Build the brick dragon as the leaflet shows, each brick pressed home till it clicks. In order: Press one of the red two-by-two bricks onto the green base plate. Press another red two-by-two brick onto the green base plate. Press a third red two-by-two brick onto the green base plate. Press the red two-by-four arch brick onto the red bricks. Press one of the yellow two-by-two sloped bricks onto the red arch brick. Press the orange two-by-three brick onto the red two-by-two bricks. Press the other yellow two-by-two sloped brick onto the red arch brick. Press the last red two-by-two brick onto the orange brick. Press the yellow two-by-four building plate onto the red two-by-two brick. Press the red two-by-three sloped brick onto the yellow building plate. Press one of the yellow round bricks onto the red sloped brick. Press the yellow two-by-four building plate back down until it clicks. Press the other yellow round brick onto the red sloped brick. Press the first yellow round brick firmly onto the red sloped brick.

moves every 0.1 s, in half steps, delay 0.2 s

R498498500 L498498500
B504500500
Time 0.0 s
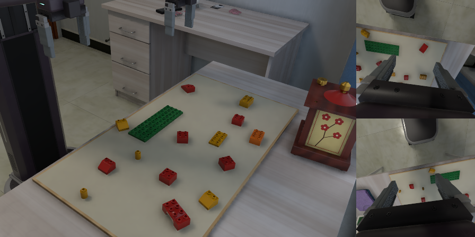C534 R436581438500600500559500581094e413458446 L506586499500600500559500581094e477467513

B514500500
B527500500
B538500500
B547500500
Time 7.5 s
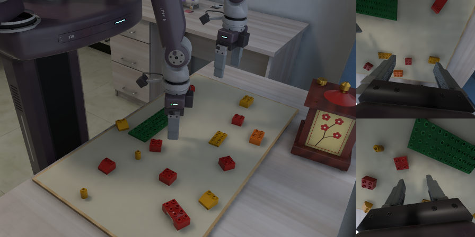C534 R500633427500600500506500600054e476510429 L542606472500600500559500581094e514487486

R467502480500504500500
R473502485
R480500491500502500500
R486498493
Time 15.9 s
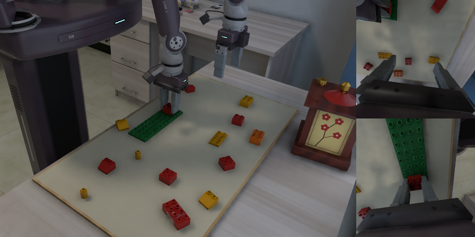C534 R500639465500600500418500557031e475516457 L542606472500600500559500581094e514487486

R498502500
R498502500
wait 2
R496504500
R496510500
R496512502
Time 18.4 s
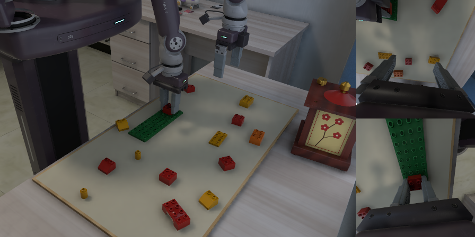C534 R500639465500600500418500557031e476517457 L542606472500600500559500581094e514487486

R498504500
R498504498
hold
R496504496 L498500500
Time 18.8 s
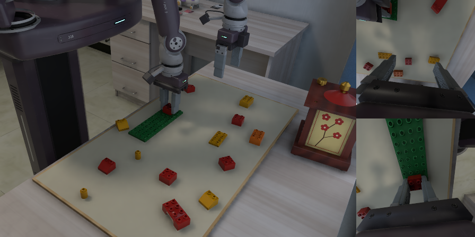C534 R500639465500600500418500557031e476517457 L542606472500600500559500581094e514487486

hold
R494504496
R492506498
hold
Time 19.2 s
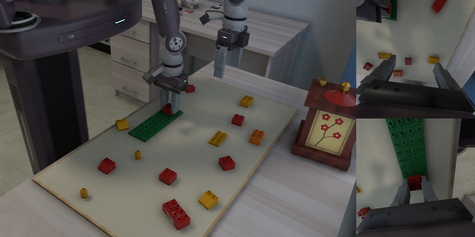C534 R500639465501600500418500557031e476517457 L542607472500600500559500581094e514487486

R492504500
R492504502500500502500
R494506504
R496506504
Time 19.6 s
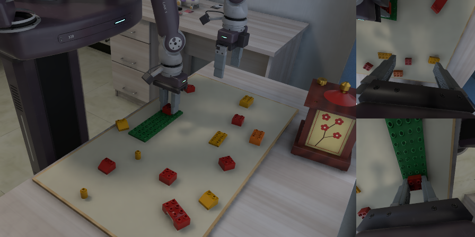C534 R500639465501600500418501557031e475517457 L542607472500600500559500581094e514487486

R498506502
R500504502
R502504500
R502504498
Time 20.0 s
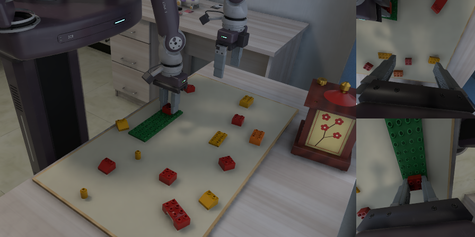C534 R500640465500600500418500557031e476517458 L542607472500600500559500581094e514487486

R498504500
R496504500
hold
R496506500500502500500 L498498500
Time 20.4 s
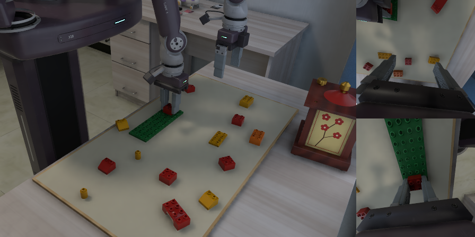C534 R500640465500600500418500557031e476517457 L542607472500600500559500581094e514487486

hold
R496508500
hold
R496510498
hold
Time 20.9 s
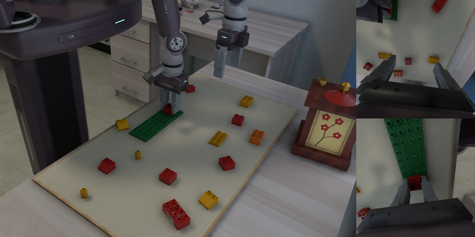C534 R500640465500600500418500557031e476518458 L542606472500600500559500581094e514487486

R496508498
R496512498
R496514498500500498500
R496516500
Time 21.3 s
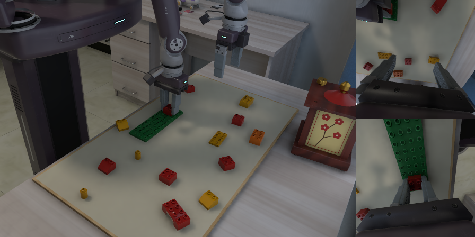C534 R500640465500600500418500558031e476518457 L542606472500600500559500581094e514487486

hold
R496518498
R494520498
R494520498500500502500
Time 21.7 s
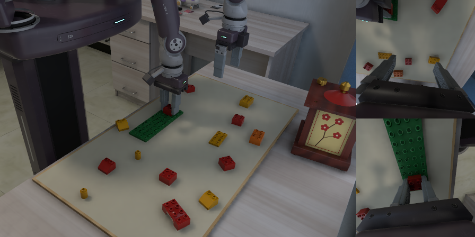C534 R500640465501600500418501558031e476518458 L542606472500600500559500581094e514487486

hold
hold
hold
R500500500500500500500
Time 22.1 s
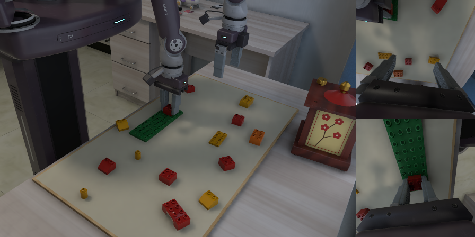C534 R500641465501600500418500558031e476518457 L542606472500600500559500581094e514487486

hold
hold
hold
hold
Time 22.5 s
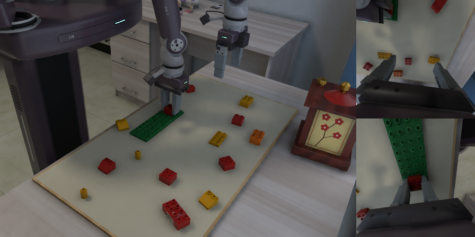C534 R501640465500600500418500558031e476518457 L543607472500600500559500581094e514487486

R496500500500500500518
hold
hold
hold
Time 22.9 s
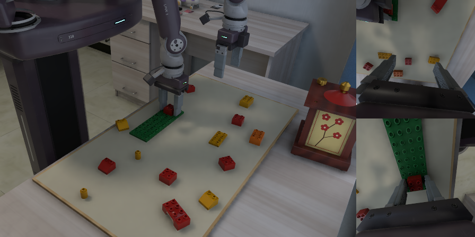C534 R501641465500600500418500558049e476518458 L542606472500600500559500581094e514487486

R498496498
R498494498
R498490498
R496482500
R496474500
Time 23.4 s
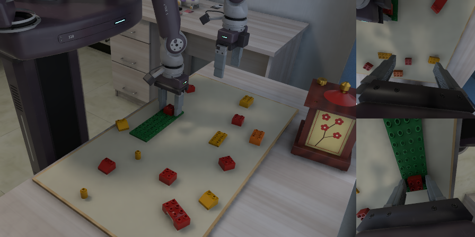C534 R501640465500600500418500558049e476517457 L542606472500600500559500581094e514487486

R498472500
R498474500
R500480500
R498488500
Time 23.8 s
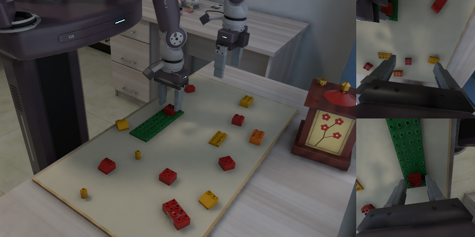C534 R500634465501600500418500558049e474512457 L542606472500600500559500581094e514487486

R498492500
hold
hold
hold
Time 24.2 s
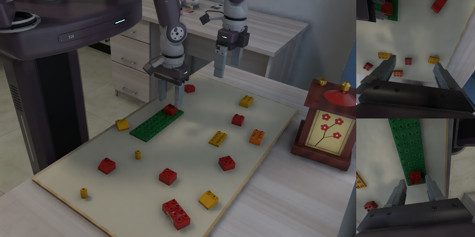C534 R501632465500600500418500558049e474511457 L542607472500600500559500581094e514487486

R502500490500502500500
R509500480500504500504
R515498473500508500500
R520498467500510500500
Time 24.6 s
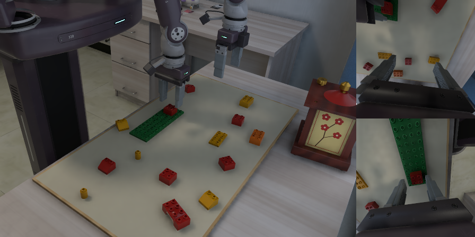C534 R502632462500600500420500559053e474511455 L542607472500600500559500581094e514487486

R526498457500512498500
R528496449500514498500
R533494443500516500500
R537494440498518500500
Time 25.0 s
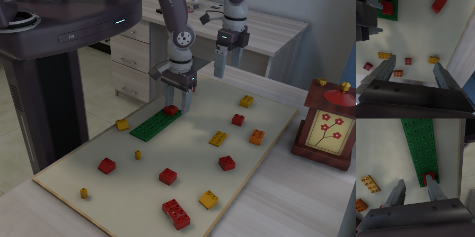C534 R507632454500600501425500566053e477512448 L542607472500600500559500581094e514487486

R537496440498518500500
R537498442500516500500
R539498440500516498500
R539498438498516500504
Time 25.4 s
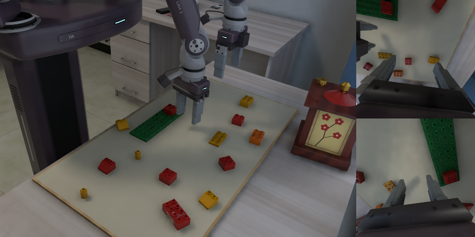C534 R517632439500600501435499576053e479515439 L542607472500600500559500581094e514487486

R537496440498518500500
R535494441498518498497
R537494440500516498500
R537496440500516500500
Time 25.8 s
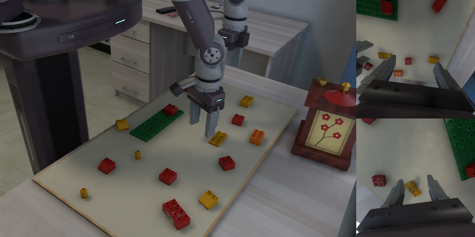C534 R525631427500600500445500584054e481519430 L542607472500600500559500581094e514487486

R534498445498516500500
R534500449498516498500
R530502455498514498500
R526504461500512498500
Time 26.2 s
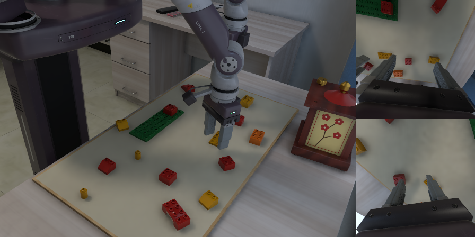C534 R533631414499600500456500590054e483526423 L542607472500600500559500581094e514487486

R520506467500510498500
R515508475500506500500
R507510486
R500512496498502498500
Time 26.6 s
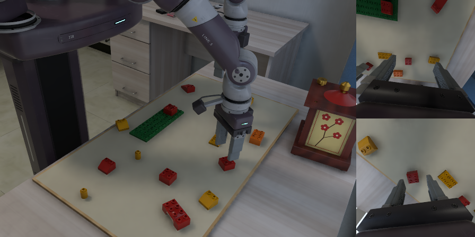C534 R538633407499600501462499593054e483534419 L542607472500600500559500581094e514487486

hold
hold
hold
R498504500
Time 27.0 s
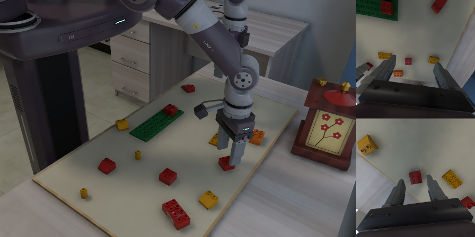C534 R538634406500600500463500593054e484536419 L542607472500600500559500581094e514487486

R498512500
R498518498
R496520498
R496518500
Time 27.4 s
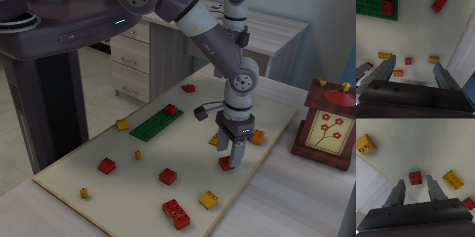C534 R538637406500600500463500593054e484538418 L542607472500600500559500581094e514487486

R498516500
R498512500
R496510500
hold
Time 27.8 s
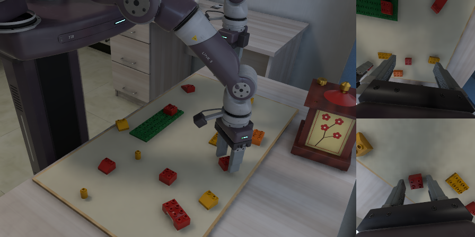C534 R538641406500600500463500593054e483542418 L542607472500600500559500581094e514487486

hold
hold
R498498500500500500460
R498498500500500500460
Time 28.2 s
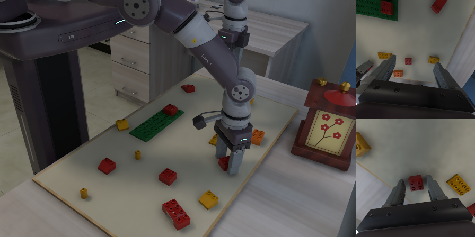C534 R538642406500600500463500593052e483543418 L542607472500600500559500581094e514487486

R496498500500500500464
hold
R498498500
hold
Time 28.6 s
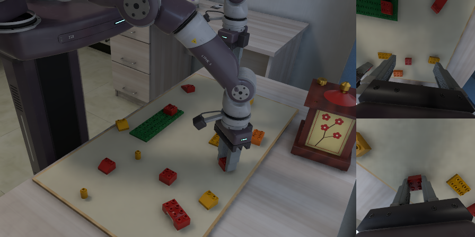C534 R538642406500600500463500593031e483543418 L542607472500600500559500581094e514487486

hold
R496488500
R496476500
R498464500
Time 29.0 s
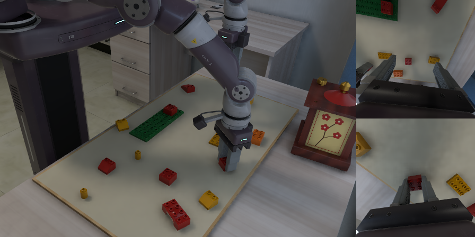C534 R538640406500600500463500593031e483542418 L542607472500600500559500581094e514487486

R494458506500498500500
R477460519500492500500
R457466532500486500500
R444478544502482502500
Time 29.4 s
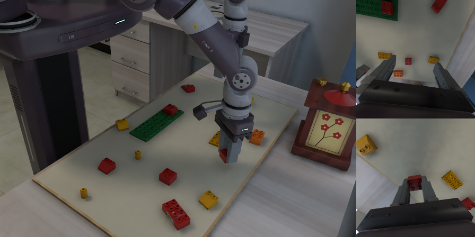C534 R535632409501600499459501591031e483532419 L542607472500600500559500581094e514487486

R440488553502480502500
R439494555500480502500
R439496557500480502500
R439496555502478502500
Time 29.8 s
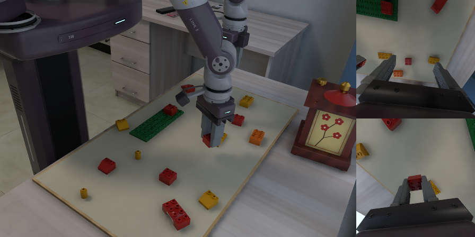C534 R524630419501600500448501585031e481518425 L542607472500600500559500581094e514487486

R440496553502478500500
R440496553500480500500
R439498555500480502500
R441498557500478502500
